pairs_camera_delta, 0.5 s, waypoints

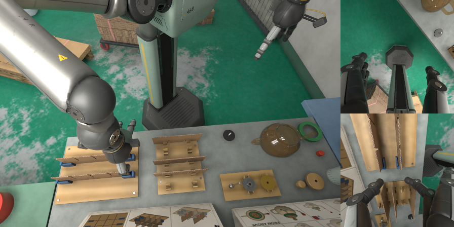R -138 127 541, 0 41 91, -8 -91 41, 47, tips 0 -41 145, 23 100 132, 0 24 147, -23 102 129. L 349 -241 593, 1 49 87, -71 62 -33, 126, tips 0 76 145, 23 -74 147, 0 -74 147, -23 -74 147. Base. Camera 673, -1 -49 -87

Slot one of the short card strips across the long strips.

R: position x=+65 y=-28 z=+15 rotation rx=+0.1 ry=+0.1 rz=-0.1 grip=-24 thumb thumb_x=+0 thumb_y=+16 thumb_z=+0 index index_x=+0 index_y=+3 index_z=-3 middle middle_x=+0 middle_y=-7 middle_z=+0 ring ring_x=+0 ring_y=+0 ring_z=+0 | L: position x=+0 y=+0 z=+0 rotation rx=-0.1 ry=-0.1 rz=+0.0 | base forward=+0 left=+0 turn_left=+0.0
